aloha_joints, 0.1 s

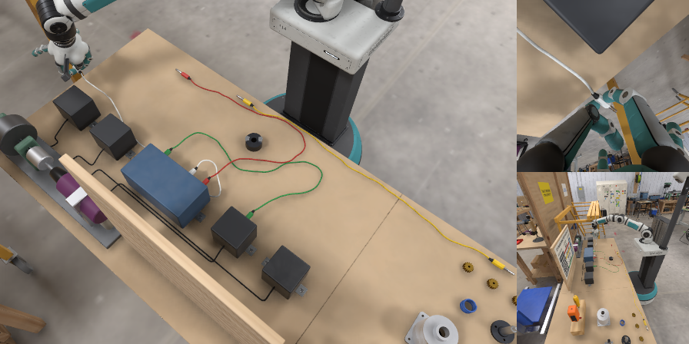R joints 33 62 46 -16 66 71, 661 -468 63, -4 -28 -96, -14 -95 28, 158, tips 0 28 97, 13 -4 145, 69 96 129, -69 95 130, -13 -3 145. Torso joints 673. Base. Camera 1000 504 1008, -38 -29 -88, -63 78 1
[0.579, 1.083, 0.797, -0.282, 1.153, 1.241, 1.00, 0.000, 0.028, 0.097, 0.013, -0.004, 0.145, 0.069, 0.096, 0.129, -0.069, 0.095, 0.130, -0.013, -0.003, 0.145, 0.673, 0.000, 0.000, 0.000]

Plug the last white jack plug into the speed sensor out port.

[0.577, 1.080, 0.800, -0.282, 1.156, 1.243, 1.00, 0.000, 0.028, 0.099, 0.006, -0.003, 0.142, 0.069, 0.095, 0.130, -0.069, 0.094, 0.129, -0.006, -0.003, 0.142, 0.673, 0.000, 0.000, 0.000]
